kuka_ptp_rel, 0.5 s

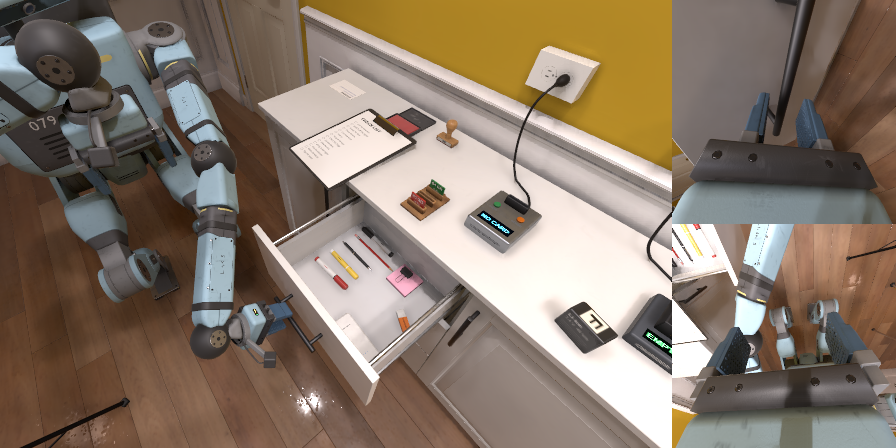R joints 103 4 -77 75 -81 107 -106, 587 65 485, 0 0 -100, 0 -100 0, 94. L joints 75 -8 -112 27 55 -103 38, 771 157 92, 3 84 -55, 0 -55 -84, 36. Torso joints 103. Camera 1096 89 818, -50 37 -78, 61 79 -2

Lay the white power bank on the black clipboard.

R: PTP_REL {A1 -0.18, A2 0.09, A3 -0.10, A4 0.15, A5 -0.10, A6 -0.14, A7 0.03}
L: PTP_REL {A1 9.47, A2 7.64, A3 5.32, A4 14.30, A5 3.57, A6 1.26, A7 3.17}
SET_torso({t1 2.1})
